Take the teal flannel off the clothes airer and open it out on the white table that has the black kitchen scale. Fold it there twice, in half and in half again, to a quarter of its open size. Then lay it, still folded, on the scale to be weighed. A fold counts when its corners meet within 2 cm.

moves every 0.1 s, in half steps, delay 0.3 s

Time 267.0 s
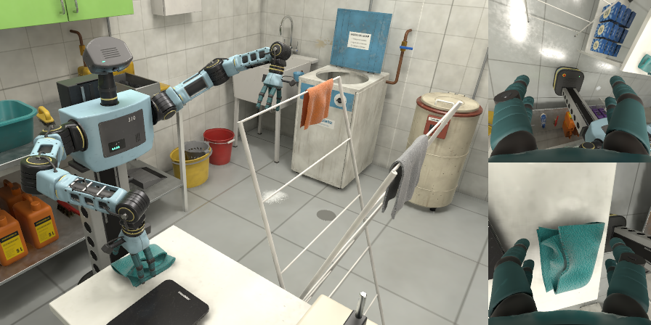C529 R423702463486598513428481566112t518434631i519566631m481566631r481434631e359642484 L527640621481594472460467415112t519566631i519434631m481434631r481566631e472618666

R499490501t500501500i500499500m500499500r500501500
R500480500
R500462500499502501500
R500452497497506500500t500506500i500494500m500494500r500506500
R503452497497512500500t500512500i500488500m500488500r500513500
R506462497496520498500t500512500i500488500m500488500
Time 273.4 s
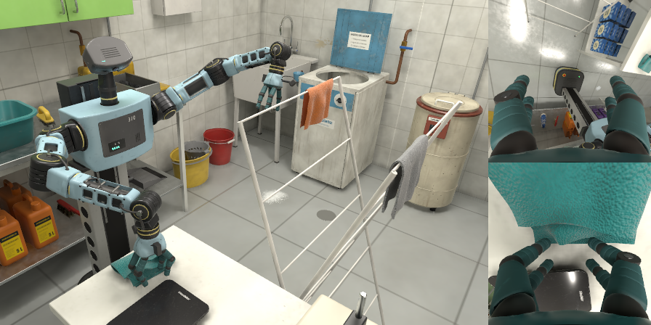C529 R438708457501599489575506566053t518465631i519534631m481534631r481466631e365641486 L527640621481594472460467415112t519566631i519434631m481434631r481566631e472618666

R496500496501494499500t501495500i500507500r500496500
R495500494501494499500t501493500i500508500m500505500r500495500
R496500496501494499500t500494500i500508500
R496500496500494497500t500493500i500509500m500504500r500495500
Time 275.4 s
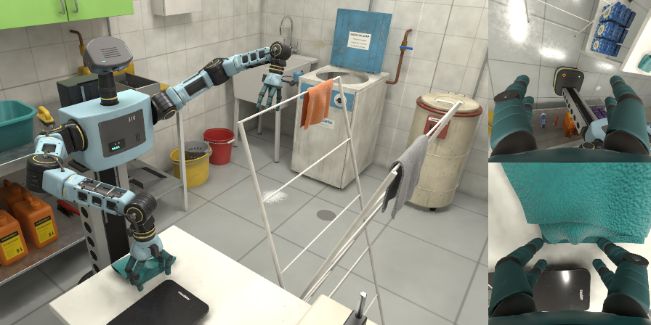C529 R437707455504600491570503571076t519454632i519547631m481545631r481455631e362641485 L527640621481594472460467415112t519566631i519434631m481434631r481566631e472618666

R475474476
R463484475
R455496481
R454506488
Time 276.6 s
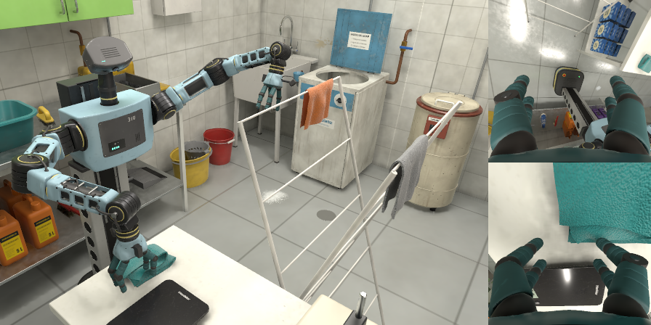C529 R427704450504600491570503571075t519454632i519546631m481546631r481454631e354641483 L527640621481594472460467415112t519566631i519434631m481434631r481566631e472618666

R496510498
hold
hold
Ri500500501
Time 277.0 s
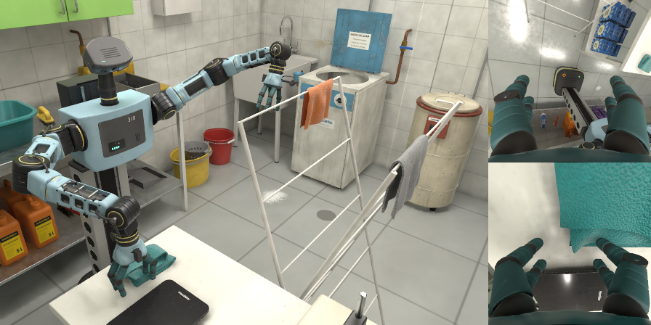C529 R427707449504600491570503571075t519454632i519546631m481546631r481454631e354641483 L527640621481594472460467415112t519566631i519434631m481434631r481566631e472618666

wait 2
R497492500
R497480500i500499500
R497462500
R499448501
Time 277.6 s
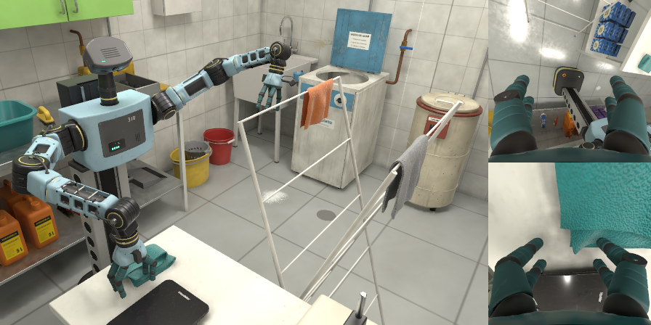C529 R427707449504600492570503571076t519454632i519547631m481546631r481454631e354641483 L527640621481594472460467415112t519566631i519434631m481434631r481566631e472618666

R495442507
R491444517
R476458542500502500500e470480497
R462476565500506503500e449482498
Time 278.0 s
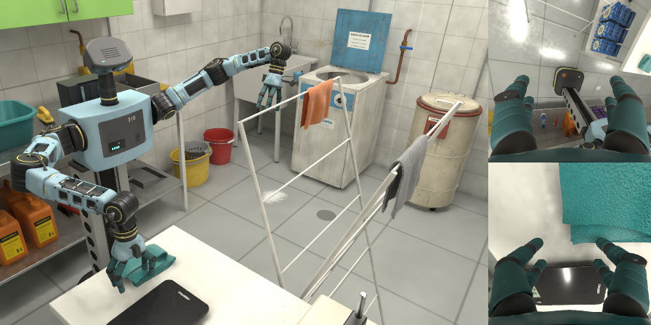C529 R427701449504600491570503571076t519454632i519546631m481546631r481454631e354640483 L527640621481594472460467415112t519566631i519434631m481434631r481566631e472618666

R450490587500508503500e435488498
R444498598500508503500e434494499
R442502603500508503500e438498500
R445504603501508501500
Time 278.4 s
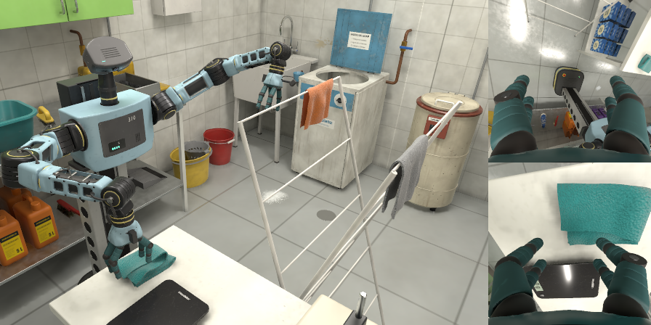C529 R423695456504599491571504570076t519454632i519546631m481546631r481454631e349637483 L527640621481594472460467415112t519566631i519434631m481434631r481566631e472618666

R451504597
R457506589
R468516571
R477528551
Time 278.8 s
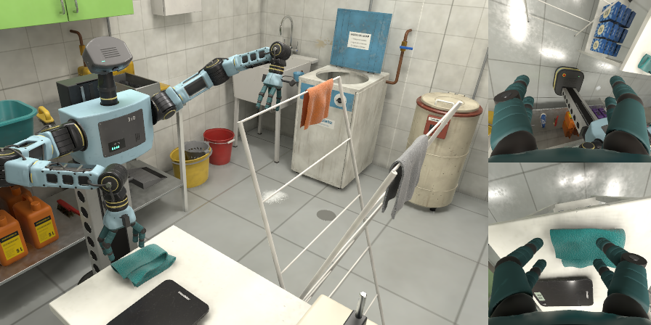C529 R413695474503599489575505566075t519454632i519546631m481546631r481454631e335636483 L527640621481594472460467415112t519566631i519434631m481434631r481566631e472618666

R486542529
R492546512501500501500
R496538504
R497524503
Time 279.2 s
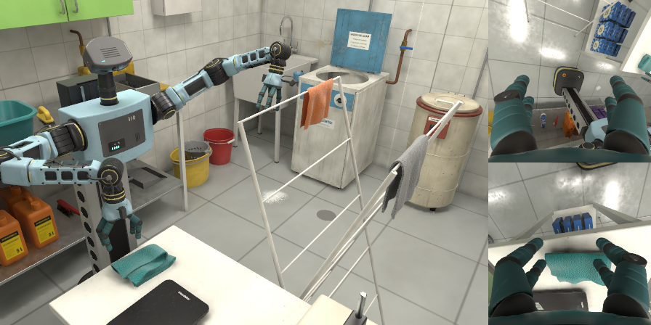C529 R409699484502599490575505566075t519454632i519546631m481546631r481454631e332638483 L527640621481594472460467415112t519566631i519434631m481434631r481566631e472618666

hold
hold
R497500500
hold
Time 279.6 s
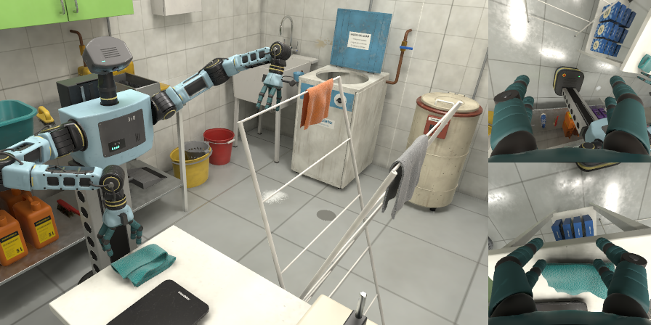C529 R409704484502599490575505566075t519454632i519546631m481546631r481454631e332639483 L527640621481594472460467415112t519566631i519434631m481434631r481566631e472618666

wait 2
R502502496
R507506490501498499500
R513508485501494499500
R518508484501490499500
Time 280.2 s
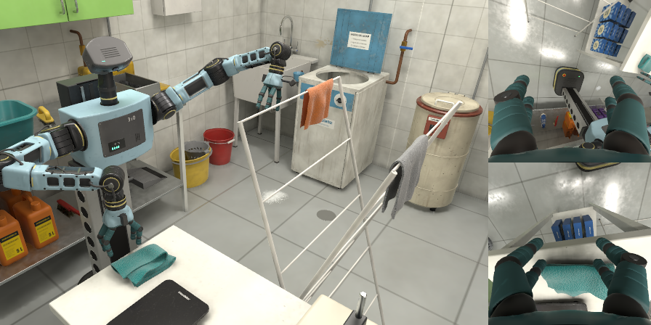C529 R409704484502599490575505566075t519454632i519546631m481546631r481454631e332639483 L527640621481594472460467415112t519566631i519434631m481434631r481566631e472618666

R519504485499484499500e521490499
R520498487497478500500e521490499
R519494488497474500500
R520494489499474501500
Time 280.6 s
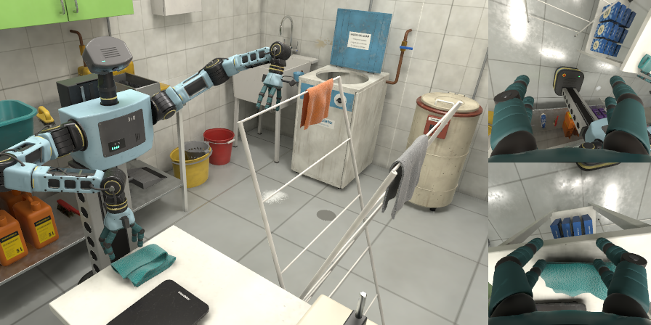C529 R411705482502600491573504568075t519454632i519546631m481546631r481454631e334640482 L527640621481594472460467415112t519566631i519434631m481434631r481566631e472618666

R519496491500476500500
R516498491500480500500
R512498495499486499500
R506498497499492499500
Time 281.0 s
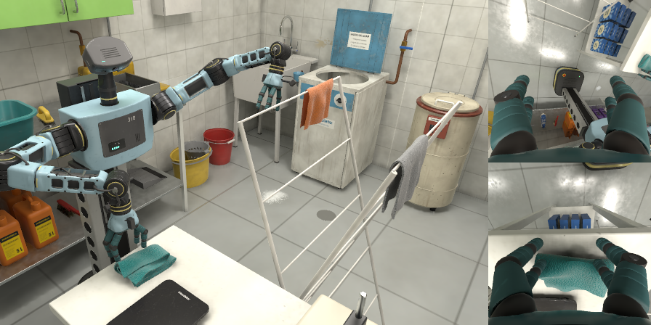C529 R415705480503600491562505578075t519454632i519546631m481546631r481454631e338638482 L527640621481594472460467415112t519566631i519434631m481434631r481566631e472618666

hold
hold
hold
R496494501i500501500
